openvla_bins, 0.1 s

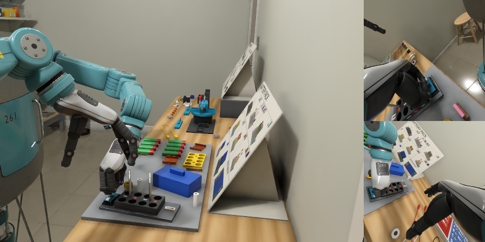R -156 71 613, -2 96 28, 98 -4 21, 96, tips 15 -12 123, 21 106 124, 4 106 125. L -168 180 806, -3 96 28, 28 -26 92, 0, tips 17 -39 105, 20 -51 107, 6 -44 68. Camera 442, 2 -96 -28

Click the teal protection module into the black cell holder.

128 128 128 128 128 128 255 128 128 128 128 128 128 128 128 128 128 128 128 128 128 128 0 128 128 128 128 128 128 128 128 128
